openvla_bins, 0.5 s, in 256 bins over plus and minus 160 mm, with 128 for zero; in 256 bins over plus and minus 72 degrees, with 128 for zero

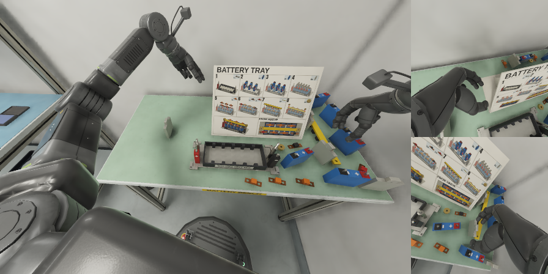R 419 -18 416, -2 76 65, 24 -63 74, 49, tips 15 15 124, 24 79 125, 6 79 125, -10 40 66, -21 39 59. L -23 -240 571, 59 75 31, -7 43 -90, 38, tips 15 -19 124, 24 -72 126, 6 -73 125, -10 -40 66, -21 -39 59. Base. Head 20 48. Camera 526, -2 -61 -79

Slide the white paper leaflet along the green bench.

183 193 132 119 123 126 138 127 123 128 128 131 128 128 131 128 128 128 129 128 128 129 150 148 143 124 133 118 94 128 128 128 128 128 128 128 128 128 128 128 127 128 127 128 128 128 128 128 128
